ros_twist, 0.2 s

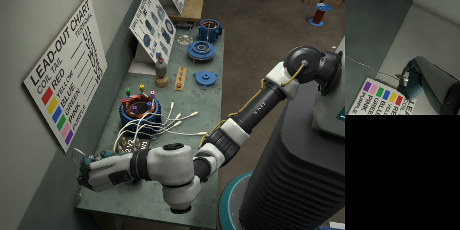R 514 -576 363, -28 -91 -31, 96 -30 0, 1, tips 18 34 107, 19 55 109, 7 45 62, -11 43 56, -22 42 51. Base. Camera 711 -259 911, -58 -28 -77, -43 90 0

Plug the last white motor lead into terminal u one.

twist: {linear: {x: 0.000, y: -0.002, z: -0.001}, angular: {x: 0.00, y: 0.00, z: 0.00}}
gripper: {position: 0.000}
thumb: {thumb_x: 0.000, thumb_y: 0.000, thumb_z: 0.000}
index: {index_x: 0.000, index_y: 0.000, index_z: 0.000}
middle: {middle_x: 0.000, middle_y: 0.000, middle_z: 0.000}
ring: {ring_x: 0.000, ring_y: 0.000, ring_z: 0.000}
little: {little_x: 0.000, little_y: 0.000, little_z: 0.000}
cmd_vel: {linear: {x: -0.074, y: 0.228}, angular: {z: 0.00}}
